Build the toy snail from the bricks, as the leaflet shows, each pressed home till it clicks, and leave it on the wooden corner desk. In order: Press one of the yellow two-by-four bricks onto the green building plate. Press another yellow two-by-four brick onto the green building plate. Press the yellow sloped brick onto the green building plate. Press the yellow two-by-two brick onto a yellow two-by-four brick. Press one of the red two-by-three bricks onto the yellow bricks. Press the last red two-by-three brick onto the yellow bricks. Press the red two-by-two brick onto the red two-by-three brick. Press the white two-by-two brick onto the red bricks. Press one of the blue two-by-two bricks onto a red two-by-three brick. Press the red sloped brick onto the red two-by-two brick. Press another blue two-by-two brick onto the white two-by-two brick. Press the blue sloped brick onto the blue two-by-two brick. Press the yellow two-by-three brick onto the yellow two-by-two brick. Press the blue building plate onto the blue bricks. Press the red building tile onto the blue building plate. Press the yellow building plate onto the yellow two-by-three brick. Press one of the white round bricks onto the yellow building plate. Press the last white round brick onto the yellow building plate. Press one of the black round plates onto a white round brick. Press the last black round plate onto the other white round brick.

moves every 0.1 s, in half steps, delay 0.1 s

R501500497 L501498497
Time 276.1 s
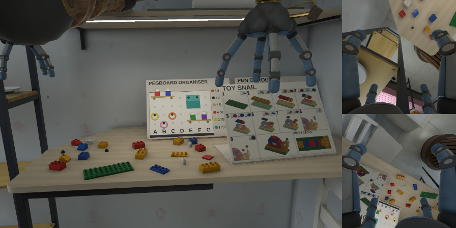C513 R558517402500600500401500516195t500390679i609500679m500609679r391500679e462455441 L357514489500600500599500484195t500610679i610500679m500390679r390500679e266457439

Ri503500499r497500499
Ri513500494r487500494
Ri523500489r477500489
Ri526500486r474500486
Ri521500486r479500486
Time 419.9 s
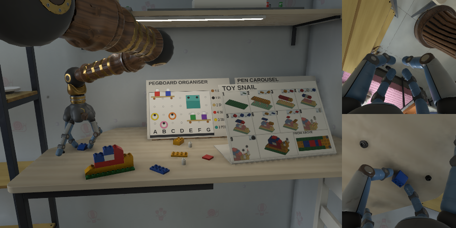C513 R404590493500600500403500525047t500467679i646500657m500534679r357500660e489495437 L299522435500600500599500483029t500525678i525500678m500475678r475500678e222475369

R501502497t500512500m500487500
Rt500504500m500496499
R501498497t500507496i497500502m500489494r498500498
R501496497t500515491i493500506m500477486r501500501
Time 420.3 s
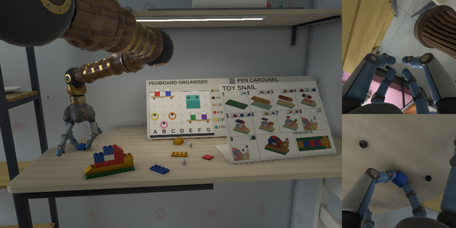C513 R404590493500600500403500525028t500477680i646500657m500525680r358500661e489495437 L299522435500600500599500483029t500525678i525500678m500475678r475500678e222475369

R501490497t500522486i492500506m500468479r505500504
R501482497i492500506m500468480r507500505
R501468497i492500506r508500506
R504452494500502500500i492500505r508500506e506476499
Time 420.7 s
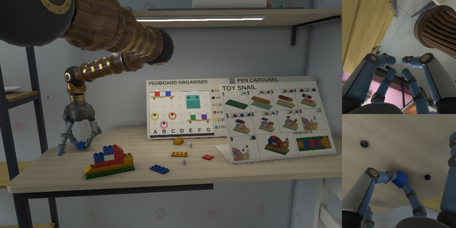C513 R404589493500600500403500525025t500479678i639500663m500523678r362500664e489494437 L299522435500600500599500483029t500525678i525500678m500475678r475500678e222475369

R512436480500508500500i492500505r508500505e518464495
R525428465500516500500i492500505r505500503e536458491
R534440444500526500500i492500505e551466481
R543458426500534500500i492500504r504500502e561476475
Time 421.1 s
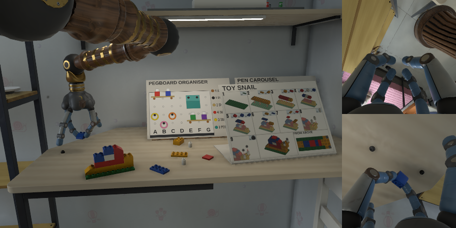C513 R406576489500600500405500531025t500479678i628500670m500523678r373500672e494486436 L299522435500600500599500483029t500525678i525500678m500475678r475500678e222475369

R547468417498538501500i492500504r505500503e565476469
R551482411497538499500i493500504r505500503
R550482414497538499500
R549492412498540501500
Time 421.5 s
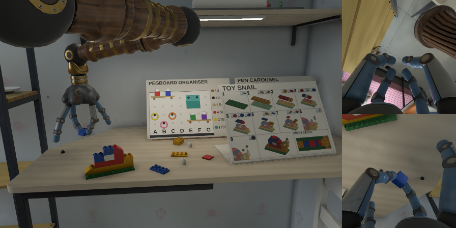C513 R416568472500600501417499556025t500479678i618500675m500523678r377500674e510481428 L299521435500600500599500483029t500525678i525500678m500475678r475500678e222475369

R550494414498540501500e563498456
R552496413496540500500e559496456
R554500412496540500500e557498453
R552504413498538501500e554500448
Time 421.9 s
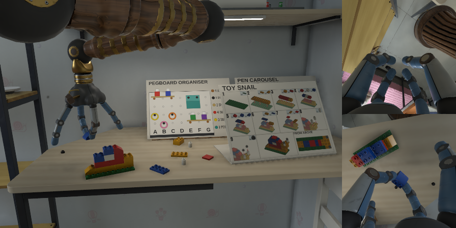C513 R427566453500600501439499579025t500479678i616500677m500523678r378500675e524479418 L299521435500600500599500483029t500525678i525500678m500475678r475500678e222475369

R543506426498532501500
R532510443497524499500
R516514469497514499500
R503520489
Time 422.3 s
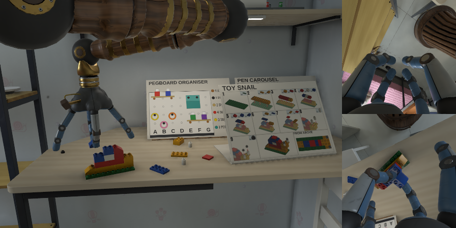C513 R436568437500600501460499592025t500479678i616500677m500523678r378500675e535480408 L299521435500600500599500483029t500525678i525500678m500475678r475500678e222475369

R501514497
hold
hold
hold
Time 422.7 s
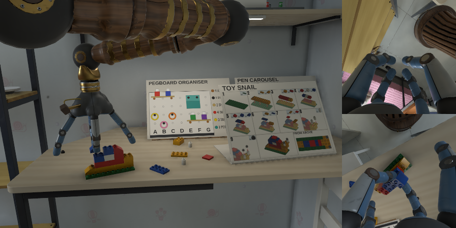C513 R436571436500600500462500592025t500479678i616500677m500523678r378500675e535482407 L299522435500600500599500483029t500525678i525500678m500475678r475500678e222476369

R508504498
R515510499500498500500
R513508500
R506504499
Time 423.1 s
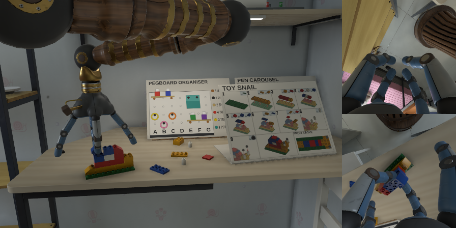C513 R438572436500600500461500592025t500479678i616500677m500523678r378500675e536483406 L299522435500600500599500483029t500525678i525500678m500475678r475500678e222476369

R504502498
hold
hold
hold
R504502498
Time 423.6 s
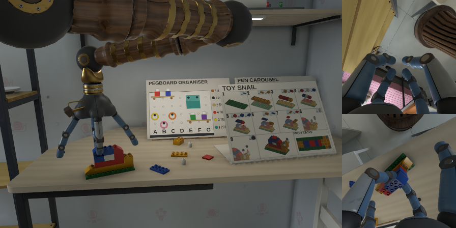C513 R439573436500600500461500592025t500479678i616500677m500523678r378500675e536483406 L299522435500600500599500483029t500525678i525500678m500475678r475500678e222476369

R504504498
R502506499
R502506499
R501512497
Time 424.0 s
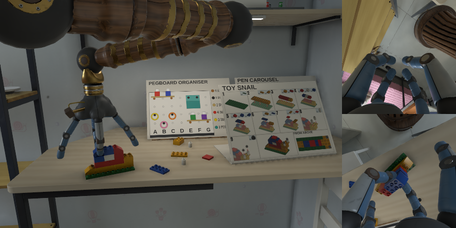C513 R439574436500600500461500592025t500479678i616500677m500523678r378500675e537484406 L299522435500600500599500483029t500525678i525500678m500475678r475500678e222476369

R501518497
R501518497
R502518499
hold
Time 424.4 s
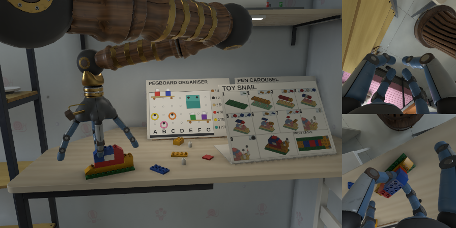C513 R439575436500600500461500592024t500479677i616500677m500523678r378500675e536485406 L299522435500600500599500483029t500525678i525500678m500475678r475500678e222475369

hold
R504508498t500516492m500476487
R504500498t500505497m500491496
R504498498t500499500m499500500
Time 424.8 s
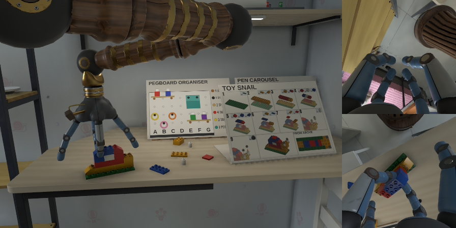C513 R439575437500600500461500592024t500479677i616500677m500523678r378500675e536485406 L299522435500600500599500483029t500525678i525500678m500475678r475500678e222476369

R503498496m500501500
Rt500499499m500502499
R500494496t500499499m500502499
R501486497t500494500i505500497m500505500r496500497
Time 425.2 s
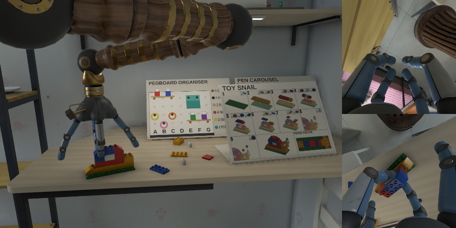C513 R439575437500600500461500592029t500476678i616500677m500525678r378500675e537485406 L299522435500600500599500483029t500525678i525500678m500475678r475500678e222475369

R501476497t500492501i517500491m500507501r487500491e499482503
R501468497i522500486r482500488e498478501
R500466500i518500488r484500489e500478500 Le501500506
R502478499t500498501i513500490r488500491
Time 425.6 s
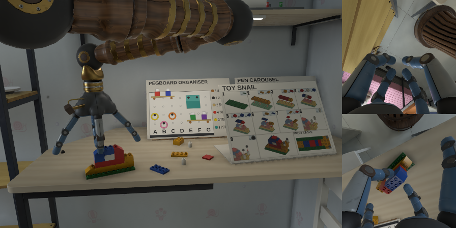C513 R439570436500600500461500592043t500469678i631500669m500532679r367500668e537481406 L299522435500600500599500483029t500525678i525500678m500475678r475500678e222475369

Ri509500493
Rr496500496
hold
R502498499t500503500i502500499m500497500
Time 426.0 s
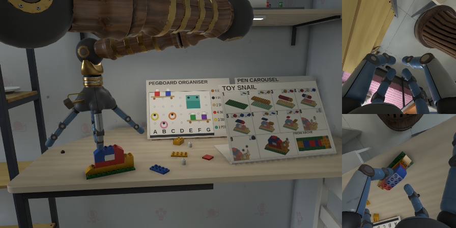C513 R439567437500600500461500592046t500467679i644500659m500533679r356500659e537479405 L299522435500600500599500483029t500525678i525500678m500475678r475500678e222476369

R514494509t500505500m500495500
R527490522t500505500
R542488537t500505500m500495500
R553490551t500505500m500495500
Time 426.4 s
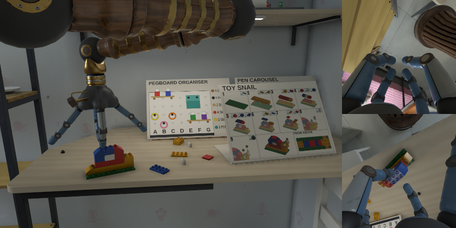C513 R442566439500600500461500592038t500471679i645500658m500529679r355500658e538479404 L299522435500600500599500483029t500525678i525500678m500475678r475500678e222476369

R561494563t500505500m500495500e518492477
R566498567t500505500m500495500e515492481
R567496569502498499500t500505500m500495500e512498485
R568496571t500505500m500495500e505498493
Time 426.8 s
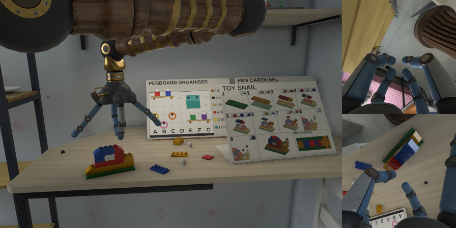C513 R455565453499600499461501592026t500477679i644500659m500524679r355500658e542477399 L299522435500600500599500483029t500525678i525500678m500475678r475500678e222476369

R571500572t500505500m500494500e503504496
R570500574t500505500m500494500e497506504
R568502571t500505500m500494500e495506507
R567504569502498499500t500505500m500494500e492506511
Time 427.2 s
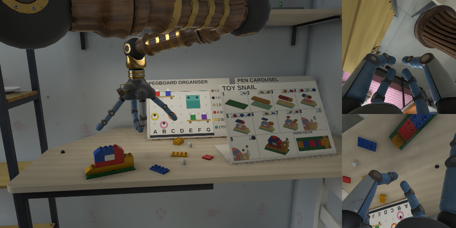C513 R470565470500600499460501592014t500484679i644500659m500517679r355500658e543478397 L299522435500600500599500483029t500525678i525500678m500475678r475500678e222476369

R568506571t500506500m500494500e489508514
R568506571t500506499m500493499
R567508569t500506500m500493499
R569512568t500506497i500500499m500490495r501500502
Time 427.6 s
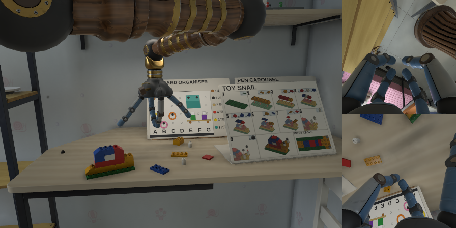C513 R483566484499600499459501591002t500490679i644500659m500511680r355500658e541480400 L299522435500600500599500483029t500525678i525500678m500475678r475500678e222476369

R568522566t500514491i497500502m500479486r505500504e479516529
R563530562t500519488i495500504m500472481r508500506e473520532
R547538548504498498500t500524484i494500504m500466474r508500506e476530528
R529544530i495500504r508500506e479530524
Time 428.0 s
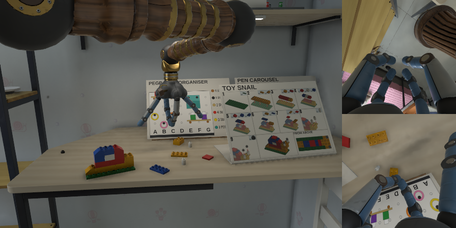C513 R500571502499600499459501591000t500493678i637500665m500507679r359500661e537484405 L299522435500600500599500483029t500525678i525500678m500475678r475500678e222476369

R514538513i497500502r508500505
R504526503i499500501r508500505
R499514498i499500501r508500505
Ri497500502r507500504
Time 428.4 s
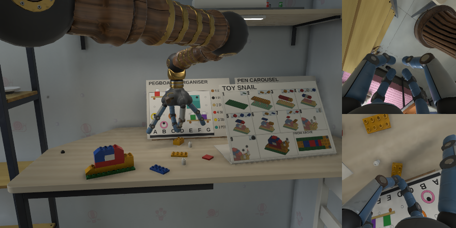C513 R504579506499600499458500591000t500494678i631500670m500507679r369500668e535489408 L299522435500600500599500483029t500525678i525500678m500475678r475500678e222476369

Ri498500501r507500504
Rr507500504
hold
Rr505500503
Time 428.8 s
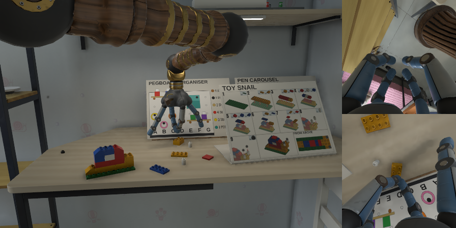C513 R504579506500600500458500591000t500494678i626500673m500507679r376500672e535489408 L299522435500600500599500483029t500525678i525500678m500475678r475500678e222475369

R502506495r505500503
R501522488
R501528488
R503524492
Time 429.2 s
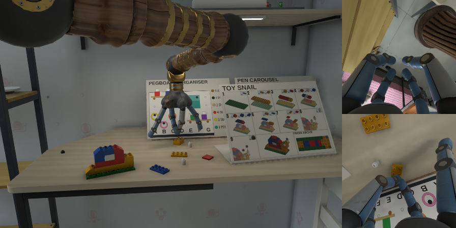C513 R504582505500600500458500591000t500494678i624500674m500507679r383500677e535491407 L299522435500600500599500483029t500525678i525500678m500475678r475500678e222475369

R503516496
R501508497
R499506498
hold
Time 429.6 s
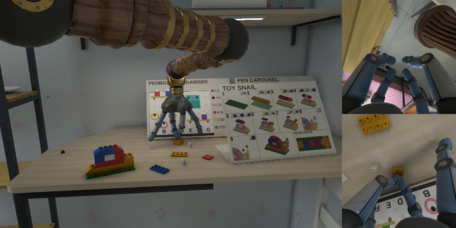C513 R504585505500600500458500591000t500494678i624500674m500507679r384500677e535493407 L299522435500600500599500483029t500525678i525500678m500475678r475500678e222475369

R500508496500506500500
R499508489500516500500e499500503
R498508483498528501500e502498499
R499508476498536501500
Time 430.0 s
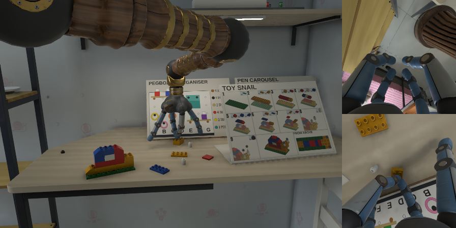C513 R504585504500600501464499593000t500494678i624500674m499507679r384500677e535492406 L299522435500600500599500483029t500525678i525500678m500475678r475500678e222476369

R500508473498540501500
R498508474498542501500
R497508477498540501500
R498508479500532500500e504504495
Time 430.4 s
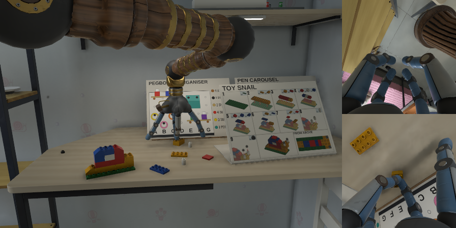C513 R503585500500600500493500600000t500495678i624500674m500507679r384500677e538492404 L299522435500600500599500483029t500525678i525500678m500475678r475500678e222476369

R498508483500520500500e502500499
R500508491498508501500
hold
hold
